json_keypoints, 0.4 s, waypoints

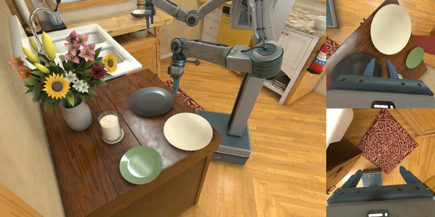R 725 -239 1084, 0 0 -100, 0 -100 0, 110. L 383 548 1068, 1 35 -94, 3 94 35, 33. Camera 277 1290 1646, 16 -71 -68, -98 -22 -1
{"right": {"points": [725.4, -238.9, 1204.0, 725.3, -174.1, 1083.9, 725.4, -304.1, 1084.1]}, "left": {"points": [382.0, 506.2, 1180.2, 383.4, 572.7, 1076.9, 381.8, 523.1, 1058.5]}}

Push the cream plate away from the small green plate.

{"right": {"points": [725.4, -239.1, 1203.9, 725.4, -174.2, 1083.8, 725.5, -304.2, 1083.9]}, "left": {"points": [337.6, 532.2, 1115.3, 344.0, 626.9, 1037.7, 340.8, 588.2, 1006.4]}}
